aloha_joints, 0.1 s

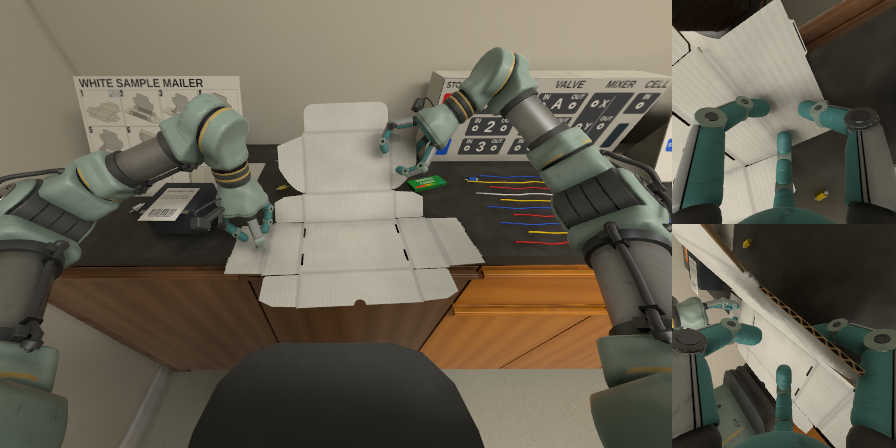R joints 89 33 -58 66 -103 113 -76, 590 -133 124, -2 70 -71, -20 -70 -68, 50, tips 0 -33 133, 29 16 134, -28 16 133. L joints 89 39 -71 111 -136 136 114, 453 178 15, 1 0 -100, -4 100 0, 37, tips 0 25 144, 23 -12 144, -24 -13 145. Torso joints 293. Base. Head 0 43. Camera 106 -2 379, 73 0 -68, 0 -100 0
[1.547, 0.681, -1.234, 1.944, -2.376, 2.380, 1.986, 0.26, 0.000, 0.025, 0.144, 0.023, -0.012, 0.144, -0.024, -0.013, 0.145, 1.549, 0.574, -1.017, 1.155, -1.803, 1.973, -1.326, 0.35, 0.000, -0.033, 0.133, 0.029, 0.016, 0.134, -0.028, 0.016, 0.133, 0.293, 0.000, 0.000, 0.000, 0.000, 0.751]

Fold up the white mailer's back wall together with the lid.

[1.508, 0.686, -1.240, 1.949, -2.386, 2.356, 1.989, 0.56, 0.000, 0.046, 0.149, 0.043, -0.026, 0.150, -0.042, -0.025, 0.149, 1.514, 0.667, -0.936, 1.413, -1.776, 1.966, -1.469, 0.34, 0.000, -0.033, 0.132, 0.027, 0.017, 0.133, -0.028, 0.016, 0.133, 0.294, 0.000, 0.000, 0.000, 0.000, 0.751]
